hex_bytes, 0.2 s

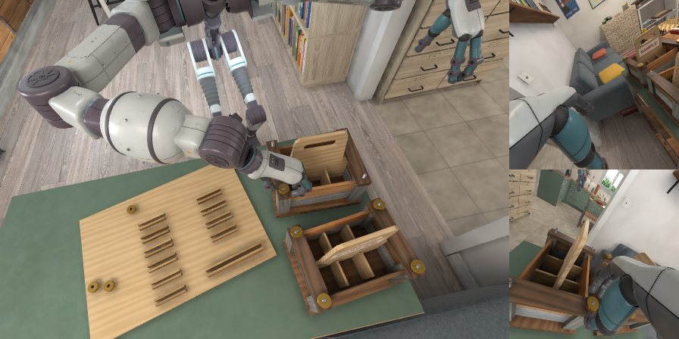R 35 608 292, 4 100 -2, 99 -4 -13, 41, tips 21 27 153, 34 88 154, 9 89 154. L 477 477 605, 1 100 0, -34 0 94, 119, tips 21 14 152, 30 -130 154, 6 -130 154. Camera 1523, -6 86 50, 100 7 0

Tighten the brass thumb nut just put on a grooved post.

8257FA8027DC8454A0A848008008008008008008008008007FE802800800800800000800800800800800800800800800
